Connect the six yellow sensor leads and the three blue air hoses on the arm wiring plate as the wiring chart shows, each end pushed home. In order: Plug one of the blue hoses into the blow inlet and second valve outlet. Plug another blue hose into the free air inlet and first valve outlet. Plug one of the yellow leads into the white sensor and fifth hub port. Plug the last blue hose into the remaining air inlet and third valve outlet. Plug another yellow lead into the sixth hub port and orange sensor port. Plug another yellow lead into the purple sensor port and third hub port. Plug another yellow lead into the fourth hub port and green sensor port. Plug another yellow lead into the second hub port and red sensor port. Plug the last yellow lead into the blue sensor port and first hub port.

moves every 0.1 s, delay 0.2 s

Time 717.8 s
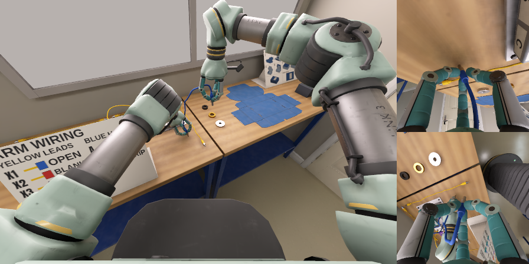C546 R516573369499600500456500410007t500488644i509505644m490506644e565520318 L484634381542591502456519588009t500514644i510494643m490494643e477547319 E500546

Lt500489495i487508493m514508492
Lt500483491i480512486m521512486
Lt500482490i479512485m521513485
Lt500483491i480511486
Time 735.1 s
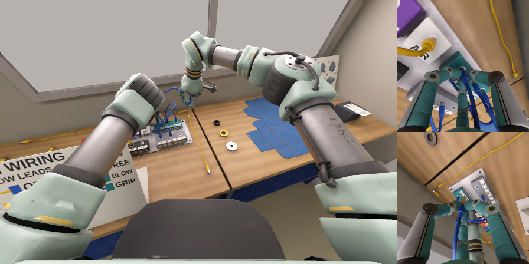C546 R492588380487597519427504431007t500488644i509505644m490506644e554534322 L443629392512598517479485597007t500513644i510495643m491494643e466544322 E500546

Lm529518474
Lt500483489i479512484m521513484
Lt500500498i497501497m502502497
Lt500512502i512493503m487493503
Lt500514503i514491504m485491504
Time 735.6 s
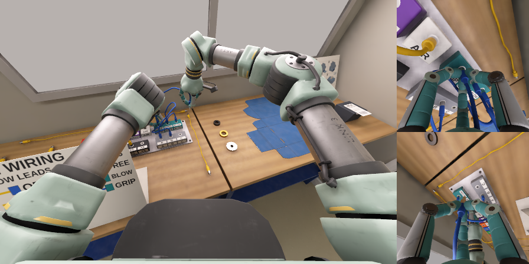C546 R492588380487597520427504431007t500488644i509505644m490506644e554534322 L444629392512598517479485597007t500513644i510495643m491494643e466544322 E500546

Lt500513503i515491504m484491504
Lt500505501i507496502m488493502
Li502499500
hold
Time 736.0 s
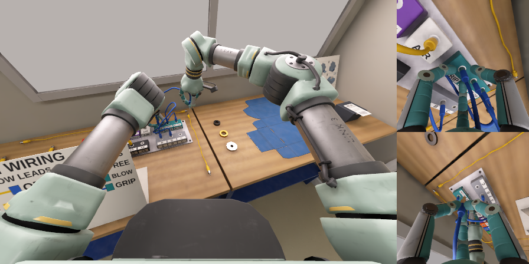C546 R492587380487597520427504431007t500488644i509505644m490506644e554534322 L443628392512598517479485597039t500528647i524486647m476487647e466544322 E500546

Lt500499500i499501500
Lm500499500
Lm501500500
Lm502501500
Lm503502500
L501497499m503502500
L501493499m503501500
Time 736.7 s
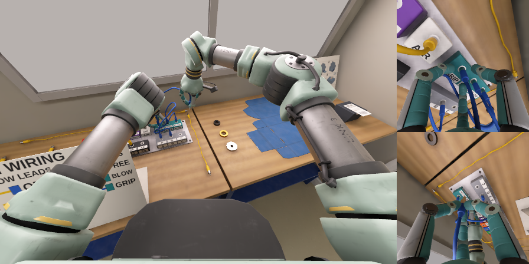C546 R492588380487597520427504431007t500488644i509505644m490506644e554534322 L443628392512598517479485597040t500527647i523487647m473485647e466544322 E500546

L500487499m503501500
L500477498
L501466498
L501454498
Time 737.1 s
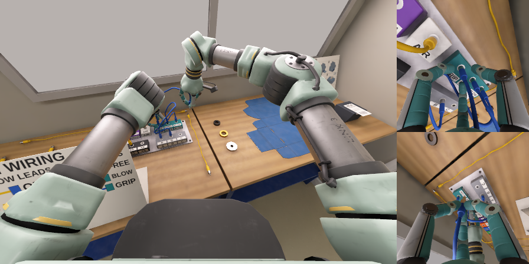C546 R492588380487597519427504431007t500488644i509505644m490506644e554534322 L444625392512598517479485597037t500527647i523487647m477487647e466542322 E500546

L501444498
L500437497
R499498497 L499432495m499500500e495466493
R494498496 L496430490e495462491
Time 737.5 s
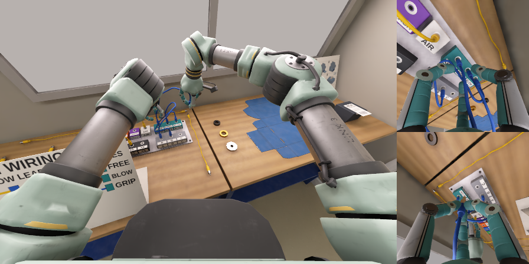C546 R492588380487597520427504431007t500488644i509505644m490506644e554534322 L444610392512598518479485597037t500527647i523487647m478487647e468534320 E500546

R489498494 L493429484
R483497492 L489430476
R478497490 L486430470
R474497489 L483432466
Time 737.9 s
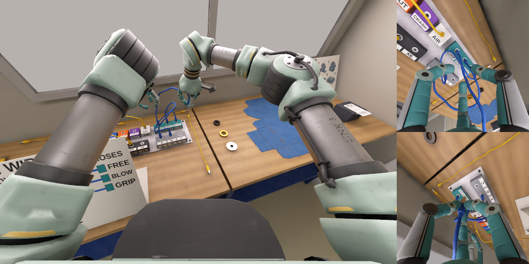C546 R490587379487597519427504431007t500488644i509505644m490506644e552534322 L442589389512598518479485597038t500527647i523487647m477487647e468520316 E500546

R473498488 L482433464
R475503489 L483439466499500499500
R478511491 L485447470
R484524493 L489461477
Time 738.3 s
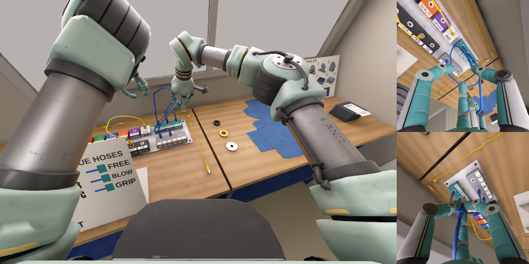C546 R482587376487597520427504431007t500488644i509505644m490506644e546534322 L436569379512598518479485597038t500527647i523487647m477487647e469506309 E500546

R490535495 L493473484
R495546497 L497484491
R498553498
R500555498500500499500
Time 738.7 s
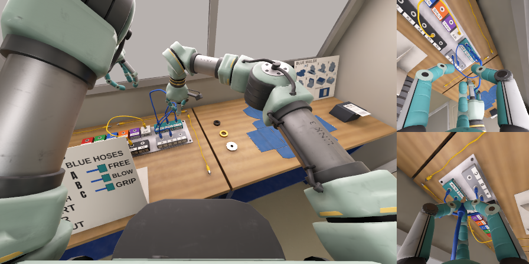C546 R477597375487597520427504431007t500488644i509505644m490506644e543539323 L433559373513598517479485597038t500527647i523487647m477487647e468499305 E500546

R501553498 L501498498
R500546497500501498500
R500539498500501498500
R500528498499501498500
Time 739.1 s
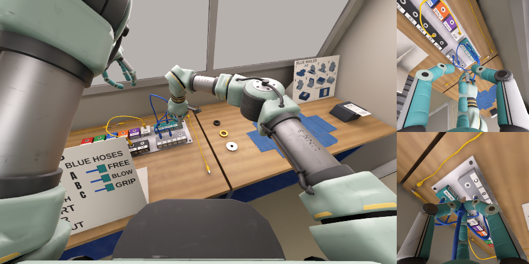C546 R477613374488597519427504432007t500487644i509505644m490506644e542550323 L433558373512598517479486597038t500527647i523487647m477487647e467499304 E500546

R501520498499500498500
R501510498
hold
hold
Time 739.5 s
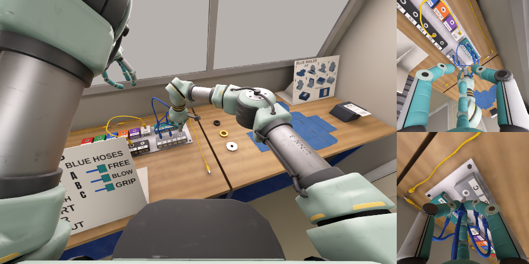C546 R477621374490598518427505432007t500487644i509505644m490506644e540554323 L433558373513598517479486597038t500527647i523487647m477487647e467499304 E500546

hold
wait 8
R500501498500500499500
R500503498499501498500
R500506498498501497500
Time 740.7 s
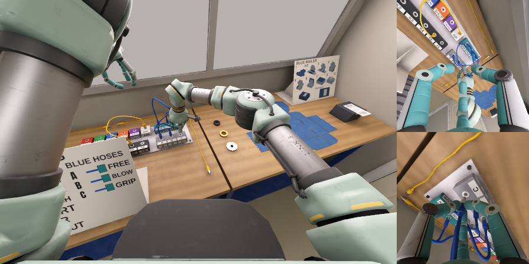C546 R477622374490598518427506432007t500487644i509505644m490506644e540555323 L433558373513598517479486597038t500527647i523487647m477487647e467499305 E500546

R500507498498501497500
R501509498
R501509498
R501511498500500499500
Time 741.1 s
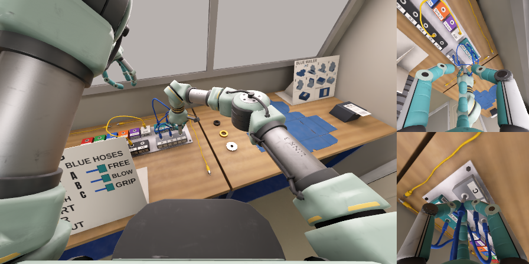C546 R477625374494598516427506432007t500487644i509505644m490506644e537556322 L433558373513598517479486597038t500527647i523487647m477487647e467499305 E500546

R501511498
R501513498
R501515498
R501515498
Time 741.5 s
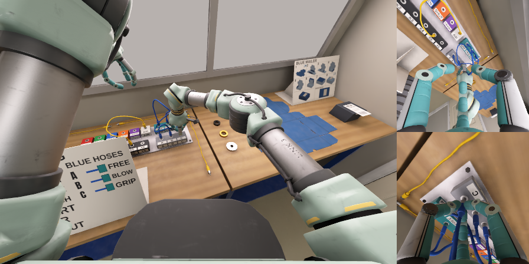C546 R477627375494598517427507432007t500487644i509505644m490506644e536558322 L433558373512598517479486597038t500527647i523487647m477487647e467499305 E500546

R501515498
hold
R501511499
R501505498i469482472m531482473
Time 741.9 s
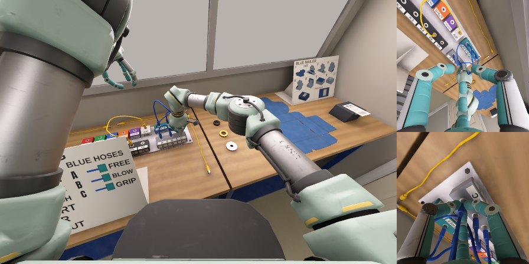C546 R476630375494598517427507433007t500487644i509505644m491506643e535559323 L433558373512598517479486597038t500527647i523487647m477487647e467499306 E500546

R501502498
R501499498
R501498498
R501498498
hold
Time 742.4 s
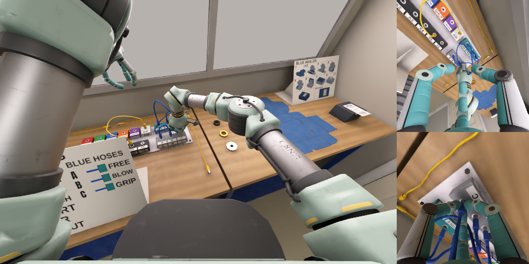C546 R477629374494598517427507433007t500487644i509505644m491506643e535559322 L433558373513598517479486597038t500527647i523487647m477487647e467499305 E500546

R501498498
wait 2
R501500498
R501502498
R501506498
R501509498
R501511498
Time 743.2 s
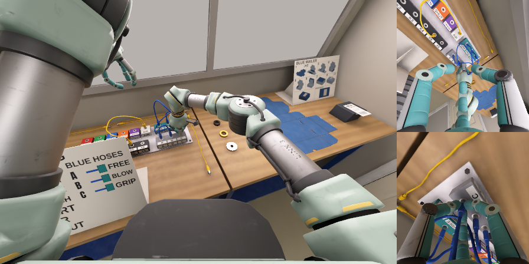C546 R477629374494598517427507432007t500487644i509505644m491506644e536559322 L433558373513598517479486597038t500527647i523487647m477487647e467499305 E500546

R501512499
R501511499
R501509499
R501505498
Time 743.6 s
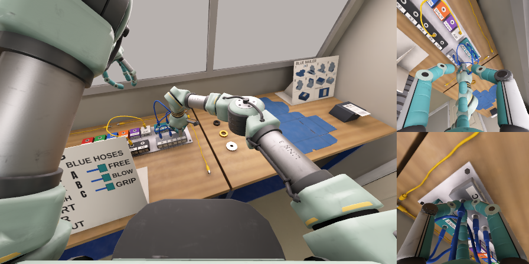C546 R476630375494598517427507433007t500487644i509505644m490506643e535559323 L433558373512598517479486597038t500527647i523487647m477487647e467499306 E500546

R501501498
R501499498
R501498498
R501498498
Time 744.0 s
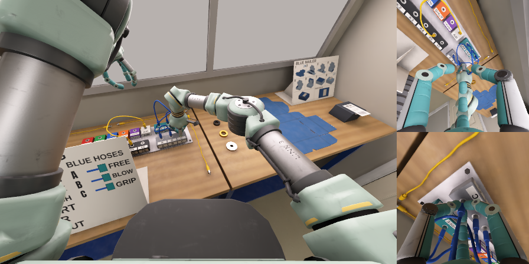C546 R477629375494598517427507432007t500487644i509505644m490506643e535559322 L433558373513598517479486597038t500527647i523487647m477487647e467499306 E500546

hold
hold
hold
R501498498
hold
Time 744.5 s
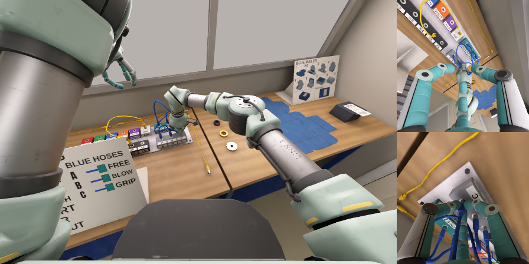C546 R477629374494598517427507432007t500487644i509505644m491506644e536559322 L433558373513598517479486597038t500527647i523487647m477487647e467499305 E500546

hold
R501497498
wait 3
Rt500523485i472484475m528484476
Rt500509494i487492490m513492491
Rt500492501i506504500m494503501
Rt500486502i514508502m486508503
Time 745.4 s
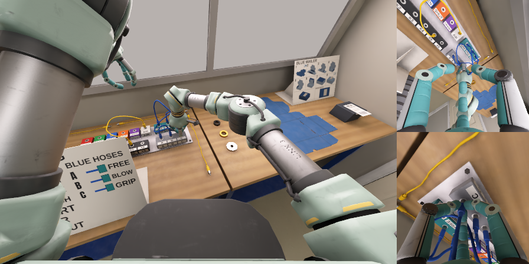C546 R477629374494598516427507432008t500487644i510505644m490506644e536558322 L433558373513598517479486597038t500527647i523487647m477487647e467499304 E500546

Rt500485503i515509503m485509503
Rt500491502m486509503
Rt500498500i504502501m491506501
Rt500501500m494504501
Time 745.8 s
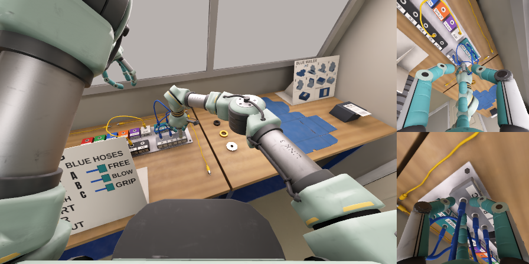C546 R477629374494598517427507432039t500472647i523513646m476513647e536558322 L433558373513598517479486597038t500527647i523487647m477487647e467499305 E500546

hold
Ri499500500m499501500
Rm501500500
Rm503500500
Rm503500500
Rm503500500
Rm503499500
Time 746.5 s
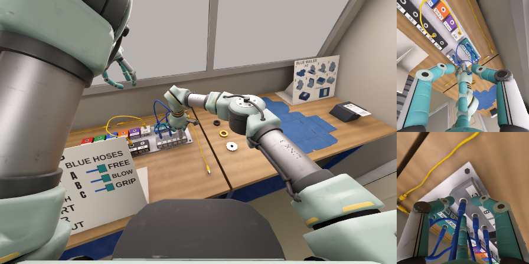C546 R477629374494598516427507432040t500473647i523514647m474515647e536558322 L433558373513598517479486597038t500527647i523487647m477487647e467499305 E500546

Rm503499500
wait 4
Rm501501500
Rm500501499
hold
hold
hold
R501494499
R501488499m499501501
R501477499
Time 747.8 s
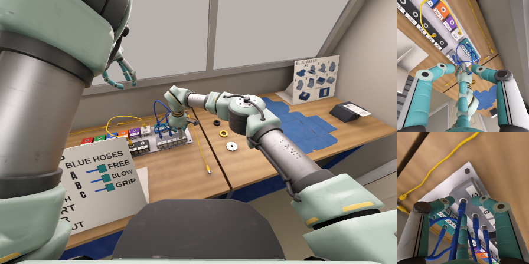C546 R477629374494598516427507432038t500473647i523514647m477513646e536558322 L433558373513598517479486597038t500527647i523487647m477487647e467499305 E500546

R501467498
R501456498
R501449498
R501444498
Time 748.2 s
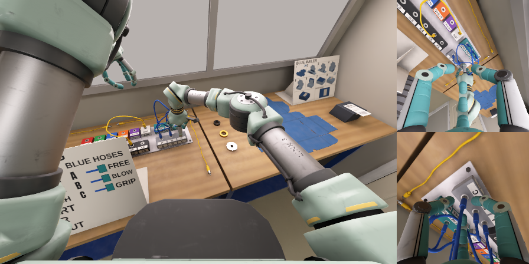C546 R477622374494598517427507432038t500473647i523514647m477514647e536553322 L433558373513598517479486597038t500527647i523487647m477487647e467499304 E500546

R501442498
R502441498m500499500
R502442498500499501500
R502446498
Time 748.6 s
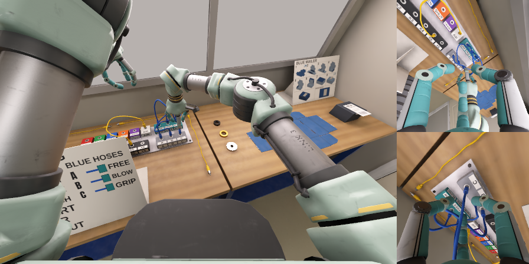C546 R477606374494598517427507432038t500473647i523514647m477514647e537542322 L433558373513598517479486597038t500527647i523487647m477487647e467499305 E500546

R502452498
R501462498
R501472498
R501483498 L501499499
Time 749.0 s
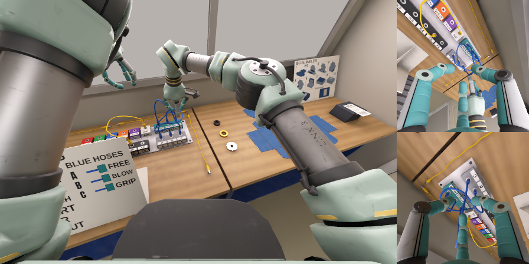C546 R477588374493598517427507432038t500473647i523514647m477513647e536533320 L433558373513598517479486597038t500527647i523487647m477487647e467499305 E500546

hold
hold
hold
hold
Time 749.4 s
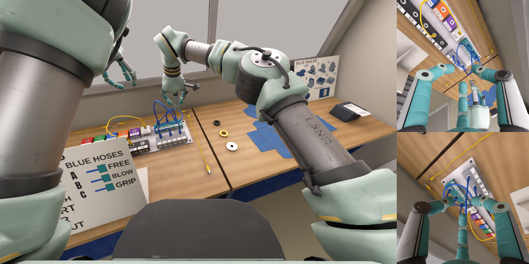C546 R477584374493598516427506432038t500473647i523514647m477513647e535530319 L433558373513598517479486597038t500527647i523487647m477487647e467499305 E500546

hold
hold
L502498499
hold
L502498499
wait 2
R501501493499501500500t500499500i501500500m499501500 L501499494500500499500t500503500i503498500m497498500
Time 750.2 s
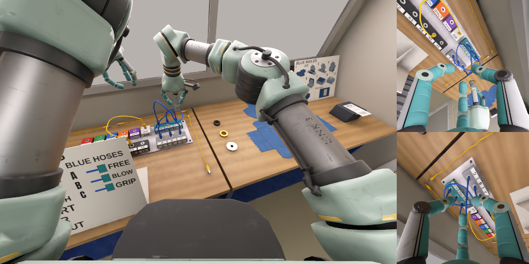C546 R477584374493598516427507432038t500473647i523514647m477513647e535530319 L433558373513598517479486597038t500527647i523487647m477487647e467499305 E500546

R501503486 L500500489501499498500
R501508473498502499500 L499503481501498496500e500492493
R502512462497503499500 L499505473501497495500
R502517450495504499500 L498508465501496493500
R501520441494504499500e522510506 L497509458501495492500
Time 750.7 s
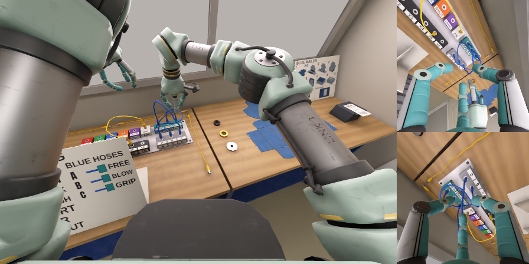C546 R477587367495599514426506433040t500472647i524514647m476514647e539530320 L433559368516597518477486596044t500530647i526485647m474485647e468496302 E500546

R501522436493505498500e518514506 L496510455501494491500
R501523433493505498500 L496511453501494491500e496482484
R501523433493505498500 L496512453500494490500e492481484
R501523434494505498500 L497512453500495490500
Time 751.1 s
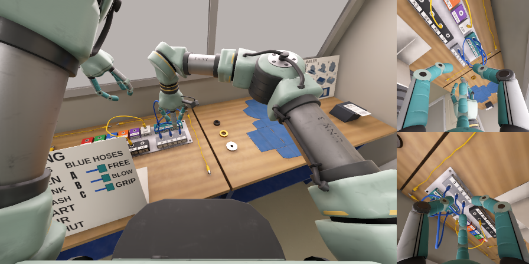C546 R477593350497600509423503436040t500472647i524514647m476514647e545533322 L432562356523595521470487595044t500530647i526485647m474485647e469491297 E500546

R501521438494505498500 L497510456500495491500
R501519445495504498500 L498509461500496492500
R501514457495503499500 L498507470500497494500
R501510469496502499500 L499505478500498496500
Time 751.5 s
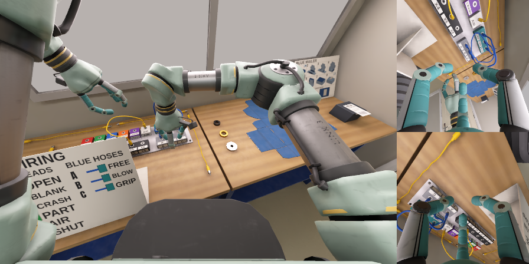C546 R477601331499600503420501440040t500472647i524514647m476514647e548538323 L431566343531592523464490593044t500530647i526485647m474485647e466485292 E500546

R501505481
L501500493
hold
hold
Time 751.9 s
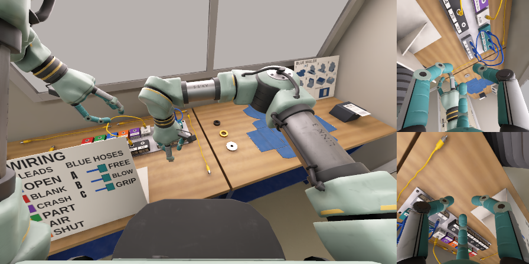C546 R477603323500600500419500442040t500472647i524514647m476514647e547540323 L431568338534591523462491592044t500530647i526485647m474485647e465483291 E500546

hold
B500500499
R501499499 B496497491
B489493475
L503498497500500500500 B481489457
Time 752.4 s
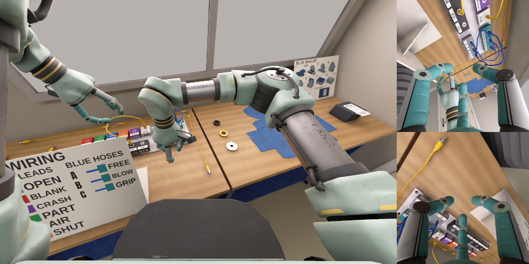C546 R477603323500600500419500442040t500472647i524514647m476514647e548540323 L431568338535591523462491592044t500530647i526485647m474485647e465483290 E500546

L506496495 B474486443
B470483435
B469482433
B471484437
